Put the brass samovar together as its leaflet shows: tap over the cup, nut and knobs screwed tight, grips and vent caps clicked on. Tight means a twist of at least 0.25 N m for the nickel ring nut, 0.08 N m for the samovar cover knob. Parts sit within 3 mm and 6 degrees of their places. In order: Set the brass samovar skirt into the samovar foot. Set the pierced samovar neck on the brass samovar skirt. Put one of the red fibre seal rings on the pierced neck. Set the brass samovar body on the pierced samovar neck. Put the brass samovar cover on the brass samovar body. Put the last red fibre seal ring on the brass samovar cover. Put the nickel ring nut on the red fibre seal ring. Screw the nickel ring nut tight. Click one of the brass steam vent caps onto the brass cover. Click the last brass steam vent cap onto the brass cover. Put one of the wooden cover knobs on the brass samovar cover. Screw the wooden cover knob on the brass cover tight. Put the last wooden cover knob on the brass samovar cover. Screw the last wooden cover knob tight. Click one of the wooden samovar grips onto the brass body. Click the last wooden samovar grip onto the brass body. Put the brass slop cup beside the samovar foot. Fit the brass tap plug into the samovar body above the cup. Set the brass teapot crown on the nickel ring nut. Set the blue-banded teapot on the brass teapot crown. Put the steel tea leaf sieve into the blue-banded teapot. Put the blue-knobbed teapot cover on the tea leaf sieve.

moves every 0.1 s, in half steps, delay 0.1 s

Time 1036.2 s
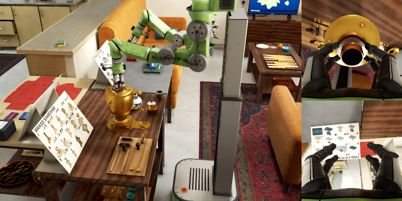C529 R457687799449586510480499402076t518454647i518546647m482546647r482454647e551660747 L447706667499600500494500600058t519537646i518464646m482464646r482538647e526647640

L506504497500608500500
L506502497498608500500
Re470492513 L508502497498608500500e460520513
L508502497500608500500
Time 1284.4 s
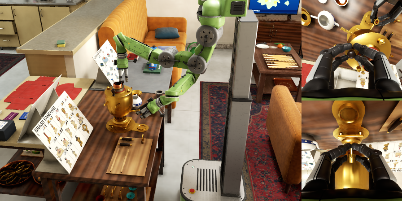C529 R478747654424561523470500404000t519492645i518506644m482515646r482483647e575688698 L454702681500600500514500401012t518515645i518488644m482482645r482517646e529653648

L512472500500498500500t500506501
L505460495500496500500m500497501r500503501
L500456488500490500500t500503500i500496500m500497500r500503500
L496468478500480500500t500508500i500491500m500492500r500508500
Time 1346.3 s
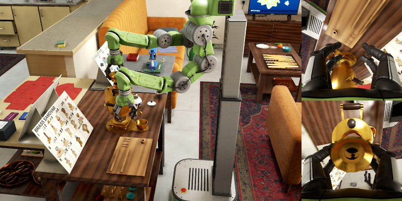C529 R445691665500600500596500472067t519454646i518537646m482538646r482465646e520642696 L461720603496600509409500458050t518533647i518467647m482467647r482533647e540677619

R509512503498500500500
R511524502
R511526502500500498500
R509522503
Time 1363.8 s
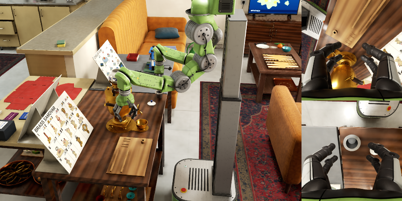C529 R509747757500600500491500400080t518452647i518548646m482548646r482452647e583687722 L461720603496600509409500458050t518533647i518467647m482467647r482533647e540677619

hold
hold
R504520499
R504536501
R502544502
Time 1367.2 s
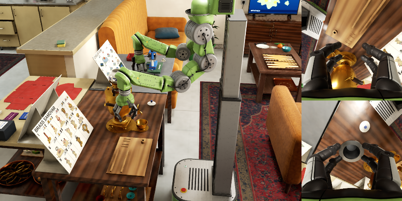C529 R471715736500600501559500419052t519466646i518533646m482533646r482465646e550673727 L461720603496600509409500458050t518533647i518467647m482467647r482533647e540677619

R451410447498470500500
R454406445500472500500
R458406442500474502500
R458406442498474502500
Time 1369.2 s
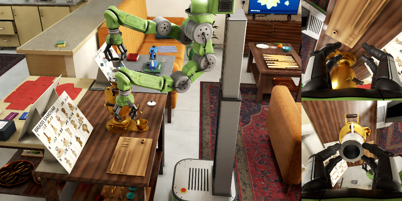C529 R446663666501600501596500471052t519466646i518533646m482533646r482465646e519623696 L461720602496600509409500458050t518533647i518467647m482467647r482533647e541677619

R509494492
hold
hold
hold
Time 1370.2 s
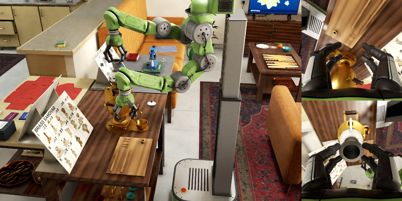C529 R446663664501600500596499471052t519466646i518533646m482533646r482465646e518623695 L461720602496600509409500458050t518533647i518467647m482467647r482533647e541677619

hold
hold
R509488505
R509498505
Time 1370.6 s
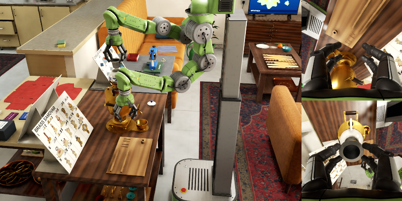C529 R446662664501600501596499471052t519466646i518533646m482533646r482465646e518623695 L461720602496600509409500458050t518533647i518467647m482467647r482533647e541677619

R507510505498500502500
R507520505
R507526505
R509530505
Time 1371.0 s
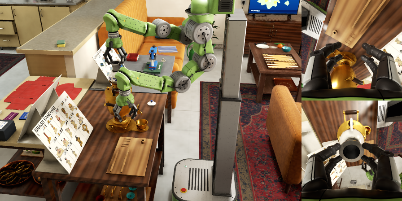C529 R446668665501600500596499471052t519466646i518533646m482533646r482465646e518628695 L461720602496600509409500458050t518533647i518467647m482467647r482533647e541677619

R511532504500500500500
R511530504
R511524504
R509518505
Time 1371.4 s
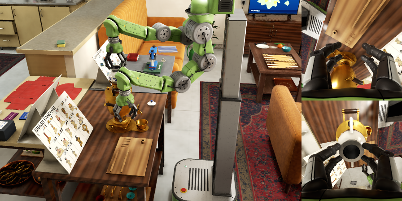C529 R446675665501600500596499471052t519466646i518533646m482533646r482465646e518633696 L461720602496600509409500458050t518533647i518467647m482467647r482533647e541677619

R509512505
R511506504
R511504504
hold
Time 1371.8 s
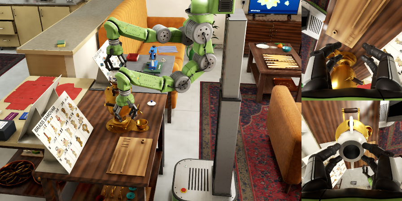C529 R446677664501600500596499471052t519466646i518533646m482533646r482466646e518635696 L461720602496600509409500458050t518533647i518467647m482467647r482533647e541677619

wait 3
R511502504
R511504506
R511504506
hold
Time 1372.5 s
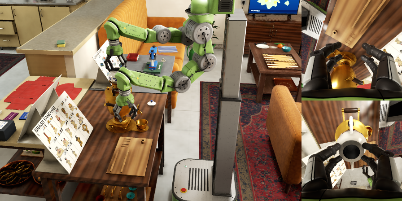C529 R446677665501600500596499471052t519466646i518533646m482533646r482466646e518635696 L461720602496600509409500458050t518533647i518467647m482467647r482533647e540677619

hold
Rt500505500i500491499m500492499r500509499
Rt500502500i500497500m500498500r500503500
R509498505t500499500i500501500m500501500r500499500
Ri500501500m500501500r500499500
Rt500498500i500502500m500502500r500498500
R511498504t500497500i500502500m500502500r500498500
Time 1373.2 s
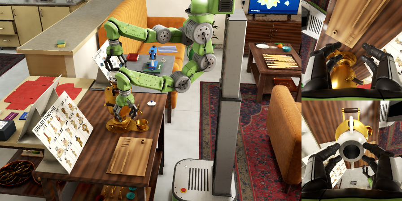C529 R446677665501600500596499471055t519464646i518535647m482535646r482464647e518635696 L461720602496600509409500458050t518533647i518467647m482467647r482533647e541677619

R511484506t500494500i500507500m500507500r500494500
R512468510500502502500t500503500i500497500m500497500r500503500
R511460527498508502500t500511500i500490500m500490500r500510500
R512462549499516504500t500512500i500488500m500488500r500512500
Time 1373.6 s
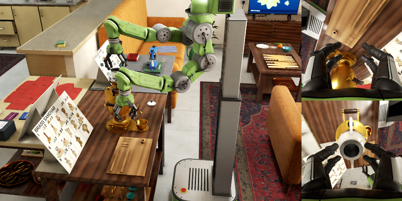C529 R446673666501600500595499470058t519463647i518537647m482537647r482463647e519632697 L461720602496600509409500458050t518533647i518467647m482467647r482533647e540677619

R516476581501526506500t500512500i500488500m500488500r500512500
R517492603499534506500t500502499i500496499m500497499r500503499
R521506614499540506500t500506499i500491498m500491498r500509498
R527518615499544508500t500504500i500496500m500496500r500504500
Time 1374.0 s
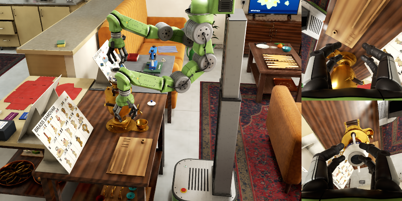C529 R447671683498600499587502450035t519474646i518525646m482525646r482474646e524636707 L461720602496600509409500458050t518533647i518467647m482467647r482533647e540677619

R536540604499544508500t500502500i500498500m500498500r500502500
R544564592499544506500t500505499i500493499m500493499r500507499
R549582577499544504500t500500501i500499500m500500501r500500501
R554590568499542504500t500503499i500496499m500496499r500504499
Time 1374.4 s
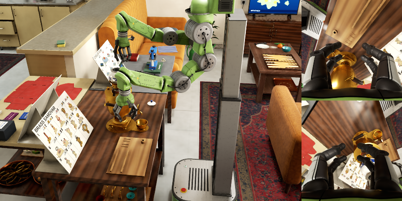C529 R453681705492600499565505424023t519480646i518519645m482519645r482480645e535652717 L461720603496600509409500458050t518533647i518467647m482467647r482533647e540677619

R555594562499540504500t500498501i500503501m500503501r500498501
R553594560497538505500
R554594558497538505500
R557594551497538507500
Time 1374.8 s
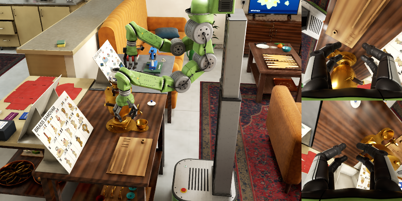C529 R463701718488599500540505408026t519479647i518520646m482521646r482480646e549671723 L461720603496600509409500458050t518533647i518467647m482467647r482533647e540677619

R558596543499536506500
R561598534497532505500
R563600526497528505500
R564602518497526505500
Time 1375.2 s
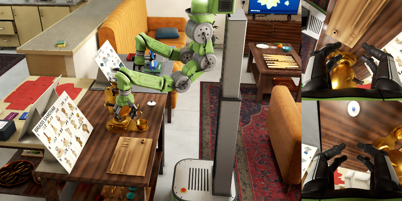C529 R475721727484599501515503401027t519478647i518521646m482521646r482479647e566685725 L461720603496600509409500458050t518533647i518467647m482467647r482533647e540677619

R563600512497524505500
R560594508498522502500
R553580503498518502500
R543562501499514504500
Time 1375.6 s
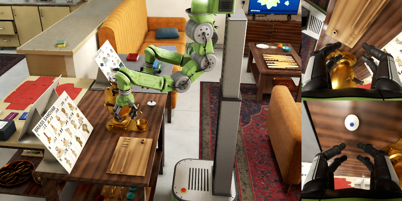C529 R487742730482598502497501400027t519478647i518521646m482521646r482479647e582690724 L461720603496600509409500458050t518533647i518467647m482467647r482533647e540677619

R531544503498508502500
R519528503498504500500
R510514500
R506504499500502502500
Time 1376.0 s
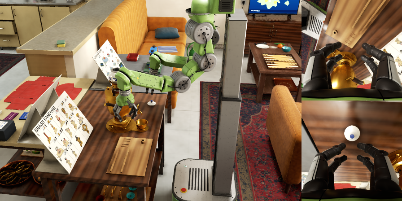C529 R493750730481598501491500400027t519478647i518521646m482521646r482479647e587690724 L461720603496600509409500458050t518533647i518467647m482467647r482533647e540677619

hold
hold
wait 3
R502504500
hold
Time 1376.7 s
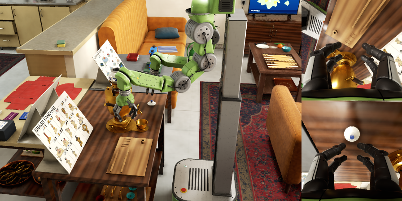C529 R493750730480598502491500400027t519478647i518521646m482521646r482479647e587690724 L461720603496600509409500458050t518533647i518467647m482467647r482533647e540677619

R504504497
hold
hold
R502518500
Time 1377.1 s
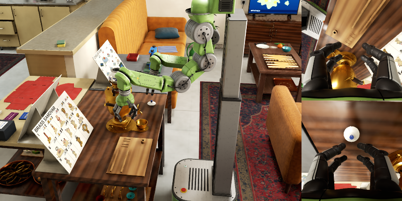C529 R493750730480598502491500400027t519478647i518521646m482521646r482479647e587690724 L461720603496600509409500458050t518533647i518467647m482467647r482533647e540677619

R500536500
R498546498
R500548498
R500546500
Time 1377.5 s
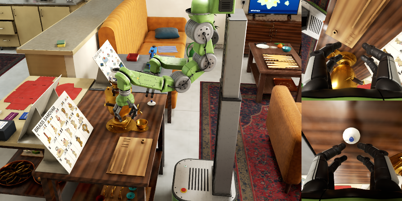C529 R492758730480598502491500400027t519478647i518521646m482521646r482479647e586691724 L461720603496600509409500458050t518533647i518467647m482467647r482533647e540677619

R500540500t500503500i500498500m500498500r500503500
R500532500t500505500i500496500m500495500r500505500
R502524500t500505500i500496500
R502514500t500505500i500496500m500495500r500505500
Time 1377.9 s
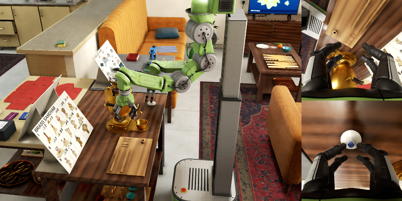C529 R491766729480598502491500400021t519482647i518519646m482518646r482482647e584692724 L461720603496600509409500458050t518533647i518467647m482467647r482533647e540677619

Rt500505500i500496500m500495500r500505500
R504502499t500505500i500496500m500495500r500505500
Rt500501500i500495500m500495500r500505500
Ri500501500m500495500r500505500
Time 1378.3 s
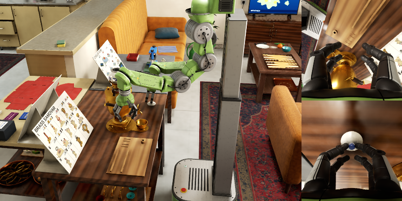C529 R491766729480598502491500400013t519486647i518516647m482513647r482488647e584692724 L461720603496600509409500458050t518533647i518467647m482467647r482533647e540677619

Ri500501500m500495500r500505500
Rm500495500r500505500
Rm500495500r500505500
Rt500505498i500493498m500495498r500505498
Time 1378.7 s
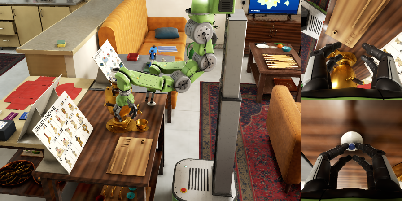C529 R491766729480598502491500400015t519486647i518516647m482508647r482493647e584692724 L461720603496600509409500458050t518533647i518467647m482467647r482533647e540677619

Rt500510496i500487495m500490494r500511494
Rt500513494i500482492m500485491r500515491
Rt500512495i500483493
R502500502i500483493
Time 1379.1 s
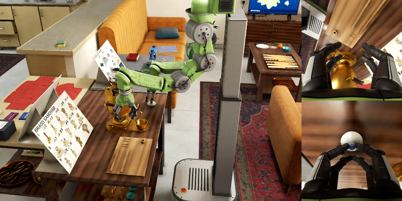C529 R491766729480598502491500400011t519488646i518515646m482506645r482495646e584692724 L461720603496600509409500458050t518533647i518467647m482467647r482533647e540677619

R502484502r500514493
R502466500m500486493
R500452500500496500500
R496442499500492500500
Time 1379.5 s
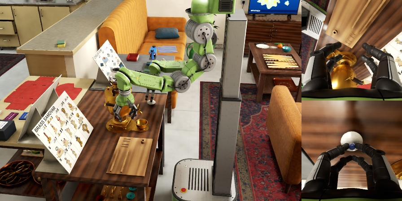C529 R491761729480598502491500400011t519488646i518515646m482506645r482495646e585692724 L461720603496600509409500458050t518533647i518467647m482467647r482533647e540677619

R483428497500482500500
R471416495500474500500
R460404492500468500500
R454396491500464498500
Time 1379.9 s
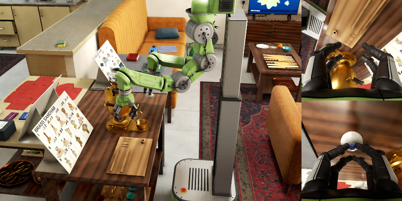C529 R486744728479598499506500400010t519488646i518515646m482506645r482495646e579690724 L461720603496600509409500458050t518533647i518467647m482467647r482533647e540677619

R451392488500462498500
R453394484502464500500
R454396477500466500500
R453396471500468498500
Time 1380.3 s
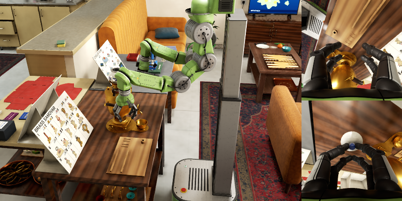C529 R475721725481598494533500406010t519488646i518515646m482506645r482495646e563683725 L461720603496600509409500458050t518533647i518467647m482467647r482533647e540677619

R454398467500472498500
R453398463500476500500
R455400461500476500500
R455400459500476500500
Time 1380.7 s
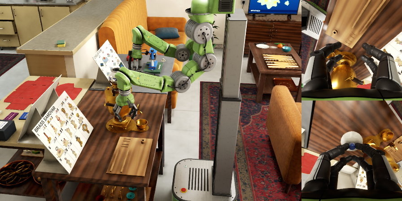C529 R464698717483598490551500414010t519488646i518515646m482506645r482495646e546670723 L461720603496600509409500458050t518533647i518467647m482467647r482533647e540677619

R457402459500476500500
R458404454498476500500
R465416447498480500500
R472430440500482502500
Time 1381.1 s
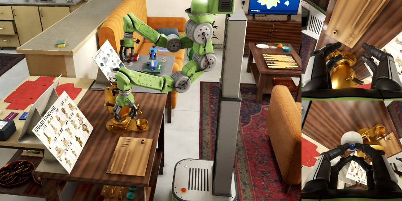C529 R453677707486598487566499425010t519488646i518515646m482506645r482495646e533652720 L461720603496600509409500458050t518533647i518467647m482467647r482533647e540677619

R480450439500484502500
R486464440500488500500
R492476439500492500500
R496482438498492502500
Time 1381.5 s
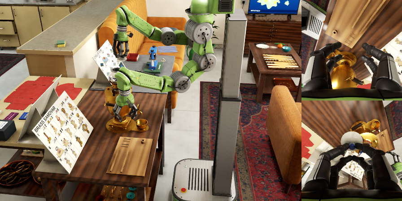C529 R447667693487598486573500432010t519488646i518515646m482506645r482495646e526643713 L461720602496600509409500458050t518533647i518467647m482467647r482533647e540677619

R498490438498494502500
R499494435500494500500
R501496433500494500500
R501498433498496502500
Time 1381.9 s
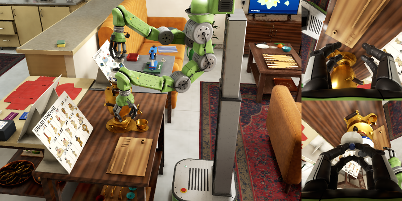C529 R445665678488598485577500436010t519488646i518515646m482506645r482495646e521641705 L461720603496600509409500458050t518533647i518467647m482467647r482533647e540677619

R504498437498496502500
R505498442500496502500
R505498459500496500500
R508498476
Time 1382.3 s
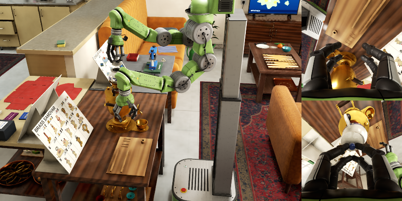C529 R443665663488598485579500438010t519488646i518515646m482506645r482495646e518640698 L461720602496600509409500458050t518533647i518467647m482467647r482533647e541677619

R509498492
Re489456510
hold
hold
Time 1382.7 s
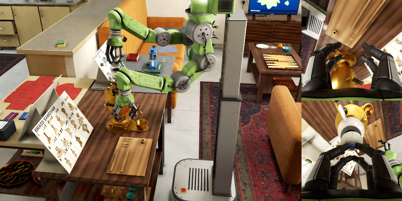C529 R443664661488598484579500439010t519488646i518515646m482506645r482495646e518640697 L461720603496600509409500458050t518533647i518467647m482467647r482533647e541677619

Re490456512
Re490456512
Re490456512
Re490456512
Re490456512
hold
R511500506
R512498508
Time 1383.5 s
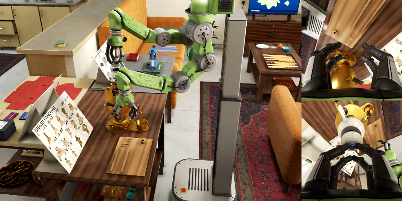C529 R443664661488598484579500439010t519488646i518515646m482506645r482495646e518640697 L461720602496600509409500458050t518533647i518467647m482467647r482533647e541677619

hold
hold
R511508506
R510518509
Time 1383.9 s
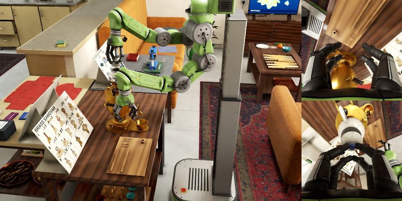C529 R443665661488598484579500439010t519488646i518515646m482506645r482495646e518641698 L461720602496600509409500458050t518533647i518467647m482467647r482533647e540677619

R509524507e475508506
R509522505e475504506
R509518505e474502504
R509514505e474502504
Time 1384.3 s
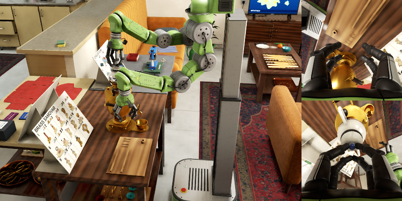C529 R443670662488598484579500439010t519488646i518515646m482506645r482495646e519643698 L461720603496600509409500458050t518533647i518467647m482467647r482533647e541677619

R509512505e474498502
R509510505
R511506504
hold
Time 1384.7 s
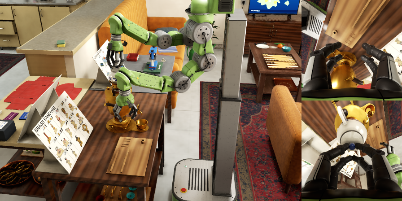C529 R443671662488598484579500439011t519488646i518514646m482506645r482495646e520645698 L461720602496600509409500458050t518533647i518467647m482467647r482533647e541677619

hold
hold
Rt500506498i500491497m500493497r500507497
R511500506t500501500i500499500m500499500r500501500
Rt500499500i500501500m500501500r500499500
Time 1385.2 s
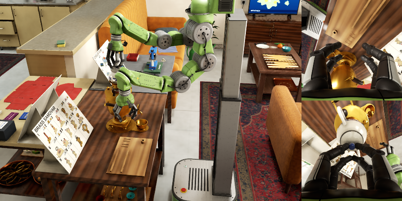C529 R444671662488598484579499439012t519487647i518515646m482507646r482494646e520645698 L461720602496600509409500458050t518533647i518467647m482467647r482533647e540677619

Rt500499500i500502500m500501500r500499500
Rt500498499i500502499m500502499r500498499
R509496505t500497500i500503500m500502500r500498500
R511484506t500492500i500507500m500511500r500488500
R512470508t500494500i500505501m500511501r500488501
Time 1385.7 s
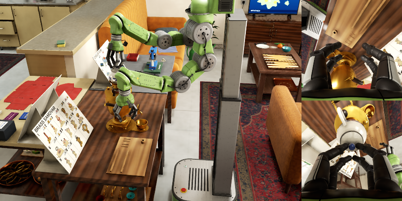C529 R444671662488598484579500439018t519484647i518518646m482509646r482491646e520644699 L461720602496600509409500458050t518533647i518467647m482467647r482533647e541677619

R512460520t500497500i500502501m500509501r500490501e473458511 Le465498496
R514460536m500505500r500495500
R518478562t500494500i500505500m500509500r500492500
R520500586t500488500i500511499m500513500r500487500
